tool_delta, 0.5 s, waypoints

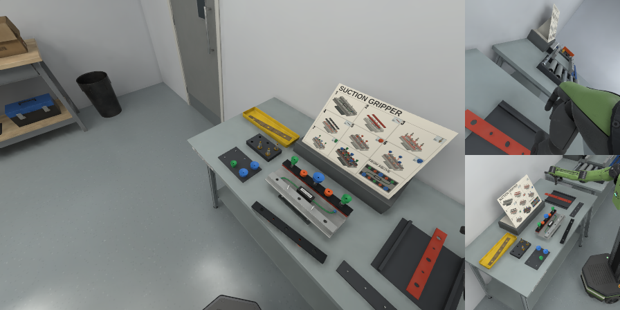R 693 567 164, -7 100 -5, 63 0 -77, 26, tips 16 18 107, 16 76 108, 6 44 75, -10 40 66. Base. Camera 1597, 0 74 67, 100 0 0

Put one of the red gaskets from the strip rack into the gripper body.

R511494648500504500501t500500500i500500500m500500500r500500500 B500500500
